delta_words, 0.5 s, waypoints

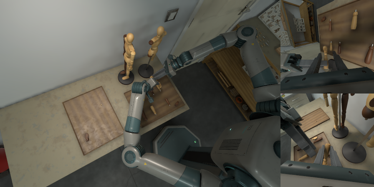R 223 887 459, -65 73 -22, 4 32 95, 22. L 229 882 395, 53 74 41, -60 67 -44, 48. Base. Camera 1028, 13 93 35, 99 -14 0

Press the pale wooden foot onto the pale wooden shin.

R right 60 down 11 away 102 tipnear 1 ccw 11 tipleft 15 close 22 L left 40 up 31 near 72 tipnear 19 ccw 27 tipright 7 B500500500
